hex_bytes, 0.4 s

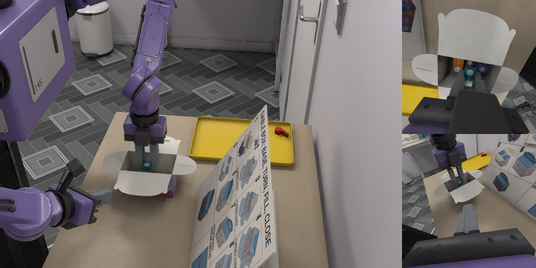R -204 696 724, 46 50 73, 85 0 -53, 0. L -132 750 910, -1 100 0, -99 0 12, 23. Base. Camera 837, 0 59 81, 100 0 0

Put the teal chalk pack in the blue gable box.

800800800800800800FEE8027F897E800800800C7B800800800
